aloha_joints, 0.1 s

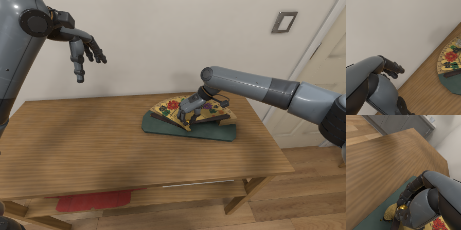R joints 81 39 -81 77 124 -60 -66, 585 9 77, 2 0 -100, -31 95 0, 7, tips 17 35 122, 24 56 123, 6 60 124, -14 43 56. L joints 33 63 7 126 65 -108 38, 515 319 346, 0 0 -100, -100 0 0, 96, tips 17 13 122, 29 -106 123, 6 -107 125, -18 -107 121. Torso joints 635. Base. Head 8 45. Camera 130 12 571, 70 10 -71, 14 -99 0
[0.576, 1.094, 0.115, 2.192, 1.127, -1.880, 0.657, 1.00, 0.017, 0.013, 0.122, 0.029, -0.106, 0.123, 0.006, -0.107, 0.125, -0.018, -0.107, 0.121, 1.422, 0.679, -1.408, 1.344, 2.164, -1.048, -1.154, 0.07, 0.017, 0.035, 0.122, 0.024, 0.056, 0.123, 0.006, 0.060, 0.124, -0.014, 0.043, 0.056, 0.635, 0.000, 0.000, 0.000, 0.145, 0.791]

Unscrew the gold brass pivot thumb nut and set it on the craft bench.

[0.577, 1.094, 0.115, 2.190, 1.128, -1.881, 0.656, 1.00, 0.017, 0.013, 0.122, 0.029, -0.106, 0.123, 0.006, -0.107, 0.125, -0.018, -0.107, 0.121, 1.414, 0.590, -1.357, 1.205, 2.174, -1.224, -1.350, 0.00, 0.021, 0.069, 0.105, 0.023, 0.043, 0.117, 0.006, 0.038, 0.113, -0.013, 0.043, 0.056, 0.634, 0.000, 0.000, 0.000, 0.145, 0.791]
